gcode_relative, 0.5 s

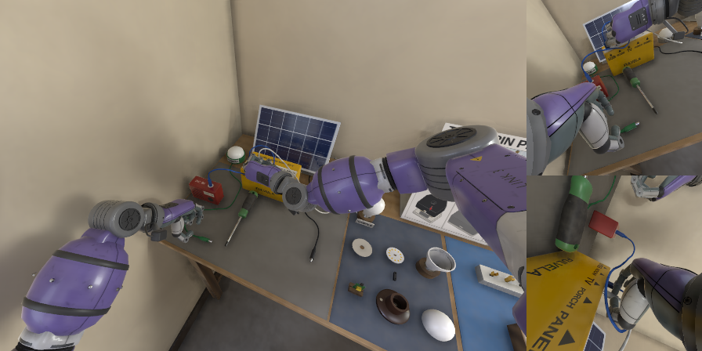R 620 -148 129, 95 -27 -16, 28 96 3, 0, tips 18 35 106, 20 54 108, 6 45 63, -10 44 56. L 474 78 45, -12 -17 -98, -81 58 0, 12, tips 17 -28 106, 18 -66 108, 6 -43 74, -10 -40 66. Base. Camera 135 -22 575, 66 -19 -72, -28 -96 0

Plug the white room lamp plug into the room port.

T1 G91 G1 X-0.3 Y0.2 Z-2.7 A0.0 B0.0 C0.0 S0.4
T1 M100 (thumb) 0.0 5.9 -2.7
T1 M100 (index) 1.1 -5.8 -3.5
T2 G91 G1 X0.0 Y0.0 Z0.0 A0.0 B0.0 C0.0 S12.0
